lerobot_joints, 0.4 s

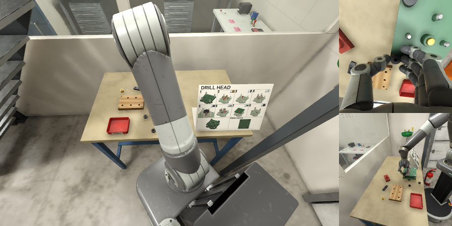R joints -1 27 -26 111 3 53 158, 528 -171 124, 0 1 -100, -90 43 0, 25, tips 0 -25 176, 30 21 177, 0 23 178, -30 22 177. Torso joints 816. Base. Head -36 55. Camera -1 114 795, 46 -34 -82, -59 -81 0
{"j1.pos": -1.5, "j2.pos": 26.9, "j3.pos": -26.0, "j4.pos": 111.5, "j5.pos": 2.7, "j6.pos": 52.9, "j7.pos": 157.6, "grip.pos": 16, "thumb_x.pos": 0.0, "thumb_y.pos": -24.6, "thumb_z.pos": 175.6, "index_x.pos": 30.3, "index_y.pos": 21.0, "index_z.pos": 177.3, "middle_x.pos": 0.0, "middle_y.pos": 23.2, "middle_z.pos": 178.2, "ring_x.pos": -30.3, "ring_y.pos": 22.0, "ring_z.pos": 177.3, "t1.pos": 816.1, "forward.pos": 0.0, "left.pos": 0.0, "turn_left.pos": 0.0, "pan.pos": -36.1, "tilt.pos": 55.0}

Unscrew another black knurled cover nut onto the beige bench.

{"j1.pos": 7.5, "j2.pos": 25.4, "j3.pos": -15.1, "j4.pos": 111.6, "j5.pos": -4.0, "j6.pos": 51.3, "j7.pos": 113.9, "grip.pos": 5, "thumb_x.pos": 0.0, "thumb_y.pos": -13.0, "thumb_z.pos": 171.7, "index_x.pos": 30.3, "index_y.pos": 16.6, "index_z.pos": 176.2, "middle_x.pos": 0.0, "middle_y.pos": 14.3, "middle_z.pos": 175.7, "ring_x.pos": -30.3, "ring_y.pos": 17.1, "ring_z.pos": 176.3, "t1.pos": 816.2, "forward.pos": 0.0, "left.pos": 0.0, "turn_left.pos": 0.0, "pan.pos": -36.0, "tilt.pos": 55.0}
